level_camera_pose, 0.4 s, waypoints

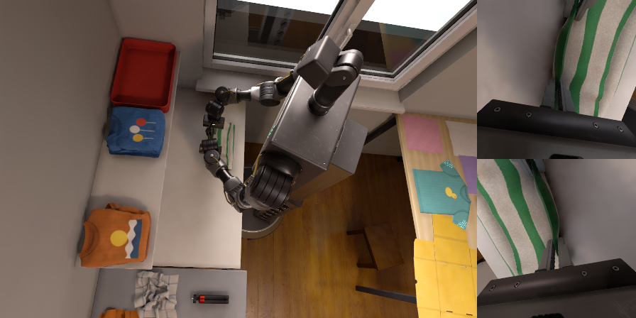R 60 1409 659, 2 99 -13, -99 4 10, 8. L 51 1409 535, 6 97 23, 100 -4 -8, 8. Base. Camera 1434, 13 93 33, 99 -14 0
R515852415502599487401504510008 L513852384506597523600496492008 B500500500

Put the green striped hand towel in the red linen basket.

R517847415489598484401491509005 L514847383496596527599507489007 B500500499
